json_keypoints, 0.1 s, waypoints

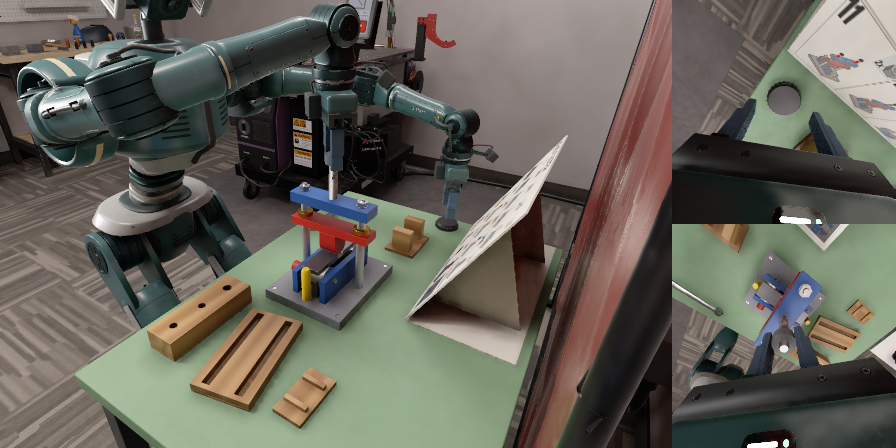R 457 2 268, 0 0 -100, 74 -67 0, 29. L 565 365 55, 0 -1 -100, 42 -91 1, 75. Base. Camera 827 -572 522, -47 74 -49, 84 54 1
{"right": {"points": [457.0, 1.4, 388.2, 438.9, 18.4, 268.2, 475.1, -14.5, 268.1]}, "left": {"points": [565.3, 365.5, 175.3, 585.2, 321.7, 55.6, 545.6, 407.7, 54.9]}, "base": [0.0, 0.0, 0.000]}

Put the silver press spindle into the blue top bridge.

{"right": {"points": [456.9, 1.4, 386.9, 449.4, 8.7, 267.0, 464.6, -5.0, 266.9]}, "left": {"points": [564.8, 365.6, 176.1, 584.7, 321.9, 56.4, 545.8, 408.2, 55.8]}, "base": [0.5, 0.0, 0.000]}
